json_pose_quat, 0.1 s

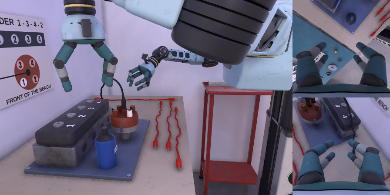R 510 -147 165, 44 67 -59, 90 -35 27, 33, tips 19 -24 131, 19 25 131, -19 25 131, -19 -24 131. L 440 364 282, 0 0 -100, -74 -67 0, 70, tips 19 43 131, 19 -43 131, -19 -43 131, -19 41 131. Base. Camera 201 746 366, 26 -93 -28, -96 -26 -2
{"right": {"position": [0.510, -0.147, 0.165], "rotation": [0.144, -0.702, -0.550, -0.429], "gripper": 0.033, "thumb": [0.019, -0.024, 0.131], "index": [0.019, 0.025, 0.131], "middle": [-0.019, 0.025, 0.131], "ring": [-0.019, -0.024, 0.131]}, "left": {"position": [0.440, 0.364, 0.282], "rotation": [0.002, -0.915, 0.404, -0.001], "gripper": 0.070, "thumb": [0.019, 0.043, 0.131], "index": [0.019, -0.043, 0.131], "middle": [-0.019, -0.043, 0.131], "ring": [-0.019, 0.041, 0.131]}, "base": [0.000, 0.000, 0.000]}

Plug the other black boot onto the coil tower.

{"right": {"position": [0.544, -0.168, 0.135], "rotation": [0.100, -0.707, -0.594, -0.370], "thumb": [0.019, -0.025, 0.131], "ring": [-0.019, -0.025, 0.131]}, "left": {"position": [0.423, 0.387, 0.282], "rotation": [0.001, -0.870, 0.493, -0.001], "gripper": 0.058, "thumb": [0.019, 0.038, 0.131], "index": [0.019, -0.038, 0.131], "middle": [-0.019, -0.038, 0.131], "ring": [-0.019, 0.036, 0.131]}}
